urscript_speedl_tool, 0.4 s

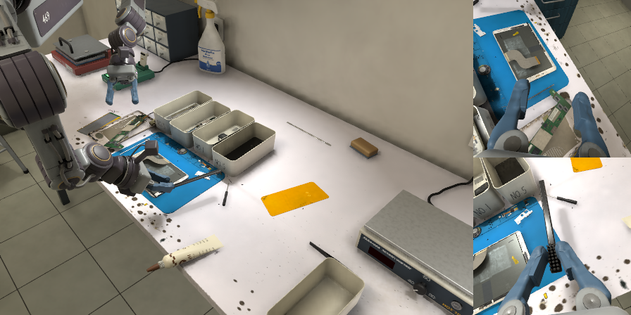R -161 583 643, 67 65 37, 48 0 -88, 10. L -310 517 911, 5 64 -76, -100 0 -7, 53. Base. Camera 658, 0 62 79, 100 0 0

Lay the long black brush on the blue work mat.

speedl(in_tool([-0.031, -0.022, 0.019, 0.05, 0.00, -0.05]), a=5) # right
rq_move(231) # right
speedl(in_tool([0.000, 0.000, 0.000, 0.00, 0.00, 0.00]), a=5) # left
rq_move(68) # left
set_base([0.000, 0.000, 0.000])
